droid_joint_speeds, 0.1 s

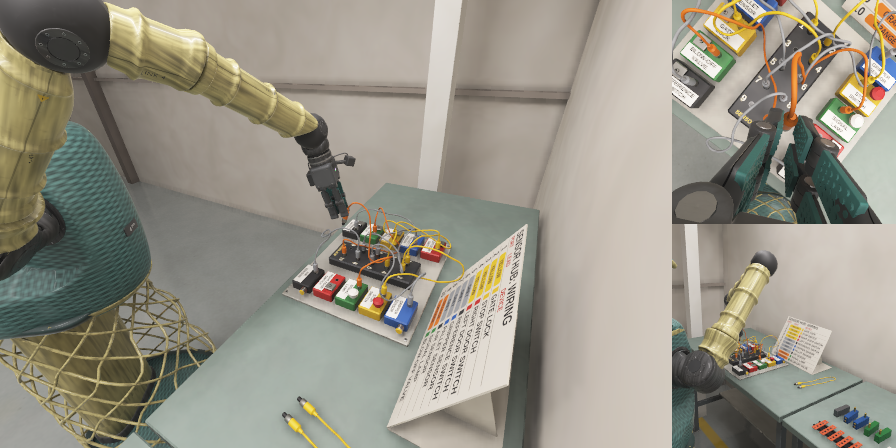R joints 137 12 39 99 -58 -51 71, 791 -16 1079, 26 -6 -96, -20 -98 0, 13. Torso joints 634. Base. Camera 750 -790 1510, 3 85 -52, 100 -7 -5

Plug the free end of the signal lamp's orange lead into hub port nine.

[-0.05, -0.60, -0.14, 0.01, -0.54, 0.17, 1.47, 1.00, 0.000, 0.000, 0.000, 0.00]
